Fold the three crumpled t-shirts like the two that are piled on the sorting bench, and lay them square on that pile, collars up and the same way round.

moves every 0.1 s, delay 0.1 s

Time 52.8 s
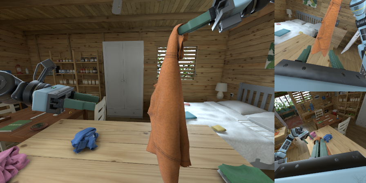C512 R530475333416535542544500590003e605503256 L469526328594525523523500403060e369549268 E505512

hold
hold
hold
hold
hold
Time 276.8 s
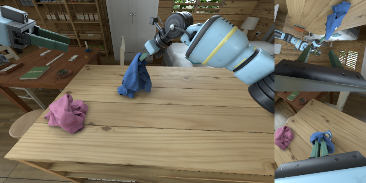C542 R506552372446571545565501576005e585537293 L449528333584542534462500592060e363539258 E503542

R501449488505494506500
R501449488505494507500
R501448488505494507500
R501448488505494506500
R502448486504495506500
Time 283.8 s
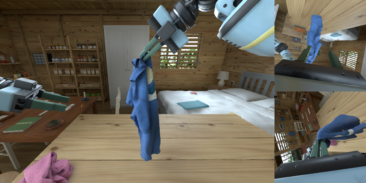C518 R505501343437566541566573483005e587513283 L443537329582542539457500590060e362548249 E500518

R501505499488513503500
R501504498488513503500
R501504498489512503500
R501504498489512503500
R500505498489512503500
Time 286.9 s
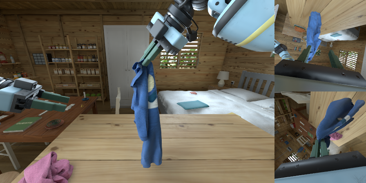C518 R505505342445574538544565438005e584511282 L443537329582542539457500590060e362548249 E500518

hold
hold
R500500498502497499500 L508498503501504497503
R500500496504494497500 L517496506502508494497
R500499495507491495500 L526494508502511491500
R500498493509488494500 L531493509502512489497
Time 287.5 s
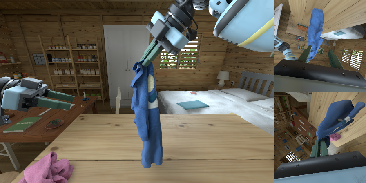C518 R505505340445574538552566446005e585511282 L450535331588535531466501594057e365550255 E500518

R500498492509487493500 L533493509502513488500
R501499493509488493500 L532493508503513488500
R500499493509488494500 L531494507503514488500
R500499493509488494500 L529494507503513489496
R500499494507489495500 L525495506502511491500e527521528
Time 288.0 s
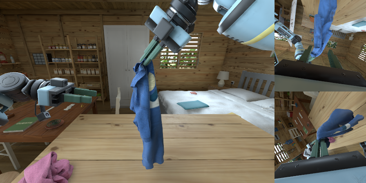C518 R505505336445574538569566472005e587511282 L467532335599514509491501600050e376557271 E500518

R500498496506492496500e502497497 L519496504502509492500
R500499498 L510498502501505495500e515513512
R500498498501499499500 L503498500
hold
hold
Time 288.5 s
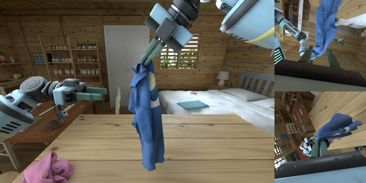C518 R505504335445574538574564480005e587510281 L472531336600507501499500600050e383564277 E500518

hold
hold
hold
hold
hold
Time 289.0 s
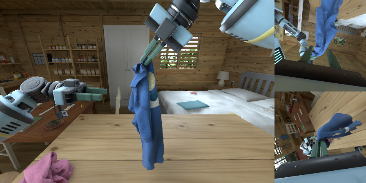C518 R505504335445574538574564480005e587510281 L472531336600507501499500600050e383564277 E500518

hold
hold
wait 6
L506500507500500500503e509502508
L512500514500500500496
L518502518e522503517
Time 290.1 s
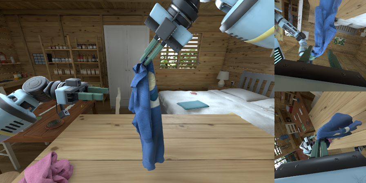C518 R505504335445575538574564480005e587510281 L474531339600507501499500600051e386564280 E500518

L521503518500500500493
L523503516
L524501513
L525500507
L527499503
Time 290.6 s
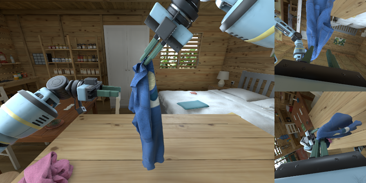C518 R505504335445575538574564480005e587510281 L487532346600507500500500600044e398564287 E500518

L528499501e514495508
L529500501500500500503
L526500500
L521500500500500500497
L511499500
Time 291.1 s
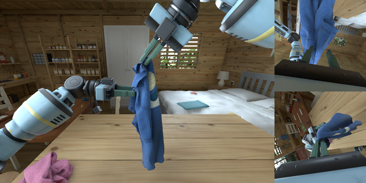C518 R505504335445575538574564480005e587510281 L500532347600507500500500600043e405563291 E500518

hold
hold
hold
hold
hold
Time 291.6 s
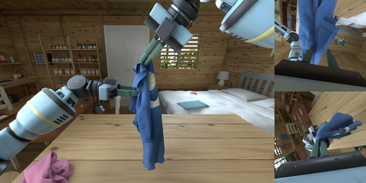C518 R505504335445574538574564480005e587510281 L501532347600507500500500600043e406563291 E500518

hold
hold
hold
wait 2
L499500503500500500492
L498500505
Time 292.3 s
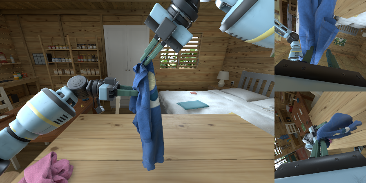C518 R505504335445574538574564480005e587510281 L501532347600507500500500600040e406563291 E500518

L498500504
hold
hold
hold
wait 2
L500500500500500500466
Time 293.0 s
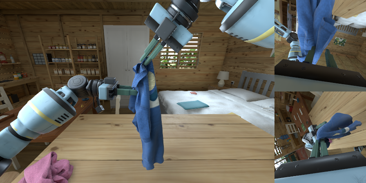C518 R505504335445574538574564480005e587510281 L501532348600507500500500600035e407563291 E500518

hold
hold
hold
hold
hold
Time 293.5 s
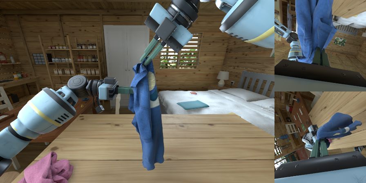C518 R505504335445574538574564480005e587510281 L501532348600507500500500600004e407563291 E500518

hold
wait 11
R501499500503497499500 L498494500500499502500
R502497500506493498500 L496486499499498503500
R503496501509490498500 L494478498500498504500
R502496501510488497500 L494475497500498506500e495473499
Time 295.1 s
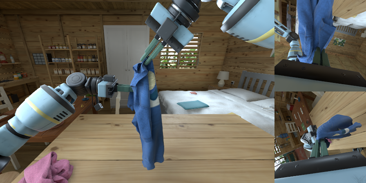C518 R506504335444573539576564489005e588511281 L500528348600510502498500600004e406558291 E500518

R503496501511487496500 L494473497500497506500
R502496501511487496500 L493473497500497506500
R502495500512487497500 L493473496500497506500
R501498501511487497500 L494477495499497506500
R501498501512487497500 L495477496499497506500
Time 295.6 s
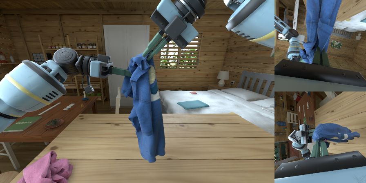C518 R507500335439569539579558520005e590513281 L496512346598521507493500600004e405542290 E500518

R500498501512488497500 L495478496500497506500
R500498501512488497500 L496480496500497505500e502476495
R499499501513488497500e506505501 L496481497499498505500
R499499501513489498500 L495482499499498505500
R499497501514489499500 L496480498500497505500
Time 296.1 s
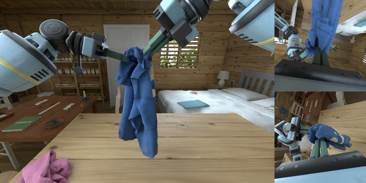C518 R507499336434563540574545550005e593515282 L493501344595530511489500599004e406529287 E500518

R500502503513489498500 L496486498499497506500
R499499502513489498500 L496482496499498505500
R499498501513489498500 L496483496499497505500
R500499500513489498500 L496484496500497505500
R500499501514489498500 L496484496500497505500
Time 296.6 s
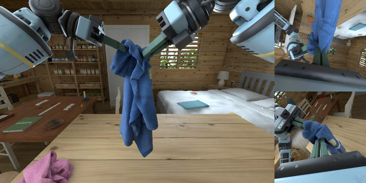C518 R506499337427556540562528573005e595521284 L491493342591540515484500599004e410520285 E500518

R499499501514489498500 L497486496499498505500
R499499501513489498500 L499487496499498505500
R499499501512489499500 L499488497499497505500
R499500501511490499500 L499490497499498504500
R499499500509493499500 L499493498500498503500
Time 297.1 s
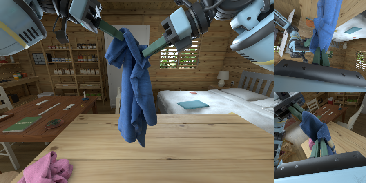C518 R506499337421548538546506589005e596525285 L490485340586548518479500598004e416512282 E500518

hold
R500500500501499500500
R500500500 L500500500
hold
hold
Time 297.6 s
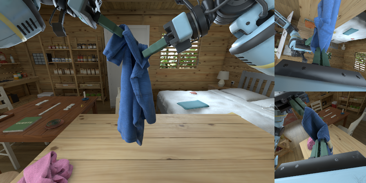C518 R506499337420547537542500591005e597526286 L490484340585550519478500598004e416511282 E500518

hold
hold
hold
hold
hold
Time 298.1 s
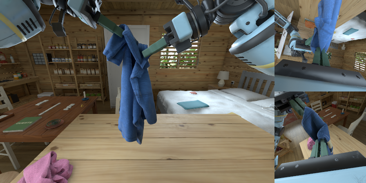C518 R506499337420547537542500591005e596526286 L490484340585550519478500598004e416511282 E500518

hold
hold
hold
R500500500500500499540
R500500500500500499540
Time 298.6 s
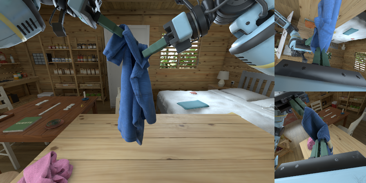C518 R506499337420547537542500591005e596526286 L490484340585550519478500598004e416511282 E500518

R500500500500500500540
R500500500500500500530
hold
hold
hold
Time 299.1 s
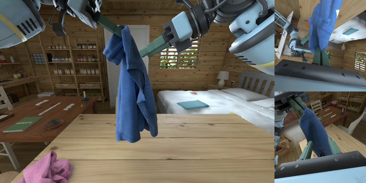C518 R506499337420547537542500591050e596526285 L490484340585550519478500598004e416511282 E500518

hold
hold
R501500500500500501500
R508498498501498503500
R516496495502497504500
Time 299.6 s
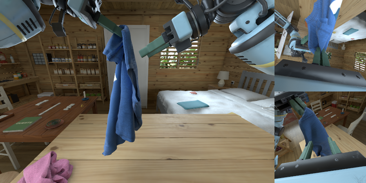C518 R506499337419547537541500591050e598527285 L490484340585550519478500598004e416511282 E500518

R525495493503495507500
R531497492504493509500
R535501490504491511500
R534507488503490512500
R530521489503490511500
